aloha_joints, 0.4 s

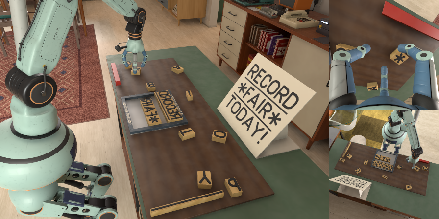R joints -37 19 101 -3 52 -42, 358 298 882, -6 4 -100, 16 99 3, 71, tips 0 -44 147, 38 22 146, -38 22 147. Torso joints 165. Base. Camera 192 -799 1435, 23 77 -60, 96 -28 0
[-0.645, 0.337, 1.762, -0.055, 0.915, -0.740, 0.50, 0.000, -0.044, 0.147, 0.038, 0.022, 0.146, -0.038, 0.022, 0.147, 0.165, 0.000, 0.000, 0.000]

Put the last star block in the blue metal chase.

[-0.787, 0.472, 1.618, -0.164, 0.914, -0.832, 0.50, 0.000, -0.044, 0.147, 0.038, 0.022, 0.146, -0.038, 0.022, 0.147, 0.165, 0.000, 0.000, 0.000]
